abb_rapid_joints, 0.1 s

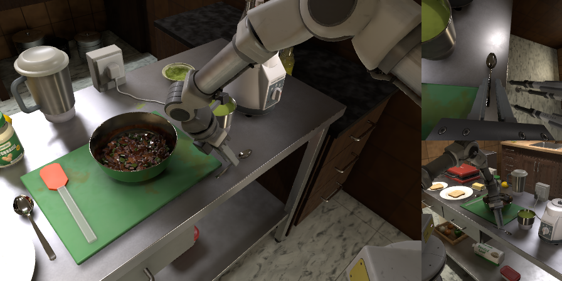R joints -45 65 13 79 -45 62 -57, 409 344 31, 21 -47 -86, -66 -72 23, 16. Torso joints 430. Camera -145 390 621, 72 1 -69, 6 -100 5
MoveAbsJ [-45.1,64.9,13.4,79.4,-45.2,62.4,-57.5], vmax, fine, tool0;
g_MoveTo 15.9;
Set_torso [430.0];

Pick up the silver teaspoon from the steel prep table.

MoveAbsJ [-44.9,67.2,13.6,76.8,-44.4,63.9,-58.9], vmax, fine, tool0;
